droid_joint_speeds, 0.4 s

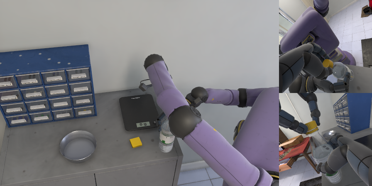R joints 51 20 -50 107 -121 50 -118, 476 70 114, -29 82 -49, 94 34 2, 50, tips 18 7 106, 26 73 106, 7 74 106. L joints 124 2 -118 57 154 -111 -132, 474 70 216, 0 0 -100, 100 -3 0, 22, tips 17 -19 105, 26 -57 106, 7 -57 106. Torso joints 320. Camera 179 756 997, 40 -62 -68, -83 -55 2

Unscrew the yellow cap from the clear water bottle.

[-0.02, 0.01, 0.00, 0.03, -0.01, 0.00, 0.01, 0.57, 0.000, 0.000, 0.000, 0.000, 0.000, 0.000, 0.000, 0.000, 0.000, -0.09, 0.03, 0.17, -0.03, -0.14, -0.06, 0.08, 0.92, 0.008, -0.037, -0.035, 0.000, 0.024, -0.023, 0.000, 0.017, -0.010, 0.001]
